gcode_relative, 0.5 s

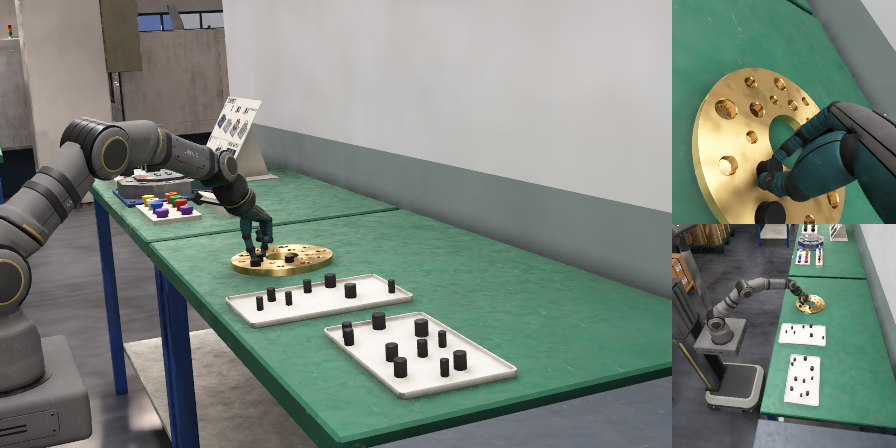R 574 338 33, 0 0 -100, 89 46 0, 6, tips 13 26 105, 13 51 106, 5 37 56. Base. Camera 71 -1336 441, 37 91 -20, 92 -38 -5

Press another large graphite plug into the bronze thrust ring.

G91 G1 X-0.1 Y0.8 Z-6.9 A0.0 B0.0 C0.0 S0.0
M100 (thumb) 0.3 2.3 -0.9
M100 (index) 0.0 -1.9 -1.1
M100 (middle) 0.0 1.1 -1.8
